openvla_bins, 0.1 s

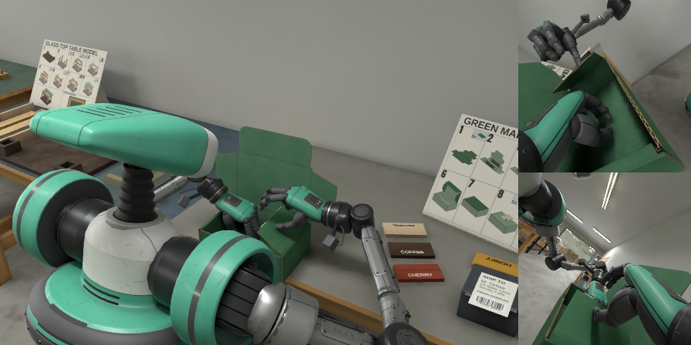R 32 104 1235, -65 39 65, -57 -82 -8, 47, tips 16 18 124, 24 80 125, 6 80 125, -10 40 65, -21 39 58. L -34 183 1353, 22 88 42, -85 -4 52, 10, tips 15 -35 124, 24 -60 125, 6 -60 125, -10 -40 66, -22 -39 60. Base. Camera 1629, -2 -88 -48

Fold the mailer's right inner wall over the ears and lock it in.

128 128 128 128 128 128 144 128 127 128 128 128 128 128 128 128 128 128 128 128 128 128 128 128 128 128 128 128 64 128 128 128 128 128 128 128 128 128 128 128 128 128 128 128 128 128 128
